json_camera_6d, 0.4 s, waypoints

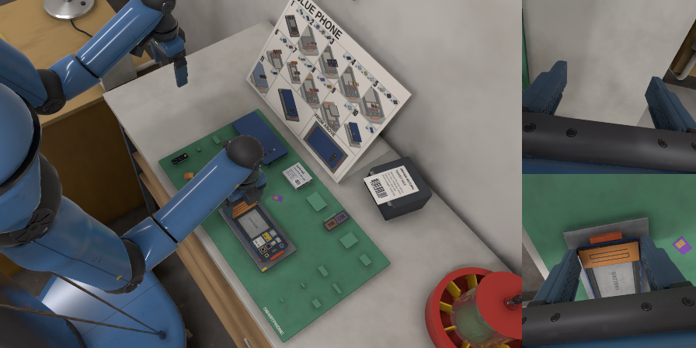R -46 72 1140, -6 50 86, 82 -47 33, 72. L -234 -273 1229, -5 49 87, -63 -69 36, 94. Base. Camera 1069, 6 -50 -86
{"right": {"position": [-0.046, 0.072, 1.140], "rotation": [-0.574, -0.725, 0.381, 0.817, -0.471, 0.334], "gripper": 0.072}, "left": {"position": [-0.234, -0.273, 1.229], "rotation": [-0.779, 0.526, -0.343, -0.626, -0.693, 0.359], "gripper": 0.094}, "base": [0.000, 0.000, 0.000]}

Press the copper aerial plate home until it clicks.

{"right": {"position": [-0.046, 0.070, 1.138], "rotation": [-0.574, -0.724, 0.381, 0.816, -0.471, 0.334], "gripper": 0.037}, "left": {"position": [-0.234, -0.273, 1.229], "rotation": [-0.779, 0.526, -0.343, -0.626, -0.693, 0.358], "gripper": 0.094}, "base": [0.000, 0.000, 0.000]}
